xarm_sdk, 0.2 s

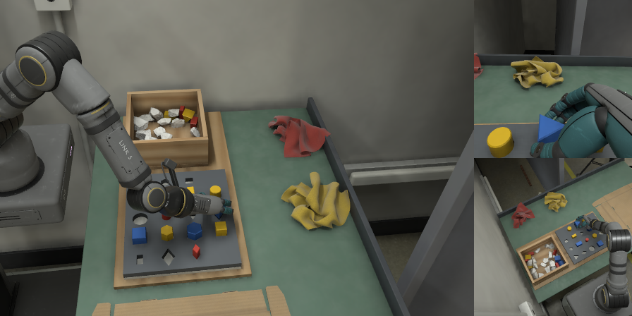R 531 -114 68, 28 61 -74, 91 -42 1, 30, tips 13 18 104, 18 60 105, 3 60 105. Base. Camera 421 -851 897, 15 72 -67, 99 -16 5
arm.set_servo_cartesian([531.0, -113.9, 67.8, 179.6, -42.4, 65.7])
arm.set_gripper_position(315)
arm.move_thumb(12.9, 17.6, 104.4)
arm.move_index(17.9, 60.4, 105.2)
arm.move_middle(3.4, 59.8, 105.4)
base.move(0.0, 0.0, 0.0)

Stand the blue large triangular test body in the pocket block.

arm.set_servo_cartesian([531.6, -114.4, 65.5, 179.6, -41.9, 65.6])
arm.set_gripper_position(158)
arm.move_thumb(13.5, 24.7, 102.8)
arm.move_index(17.7, 55.7, 104.3)
arm.move_middle(3.5, 57.6, 104.9)
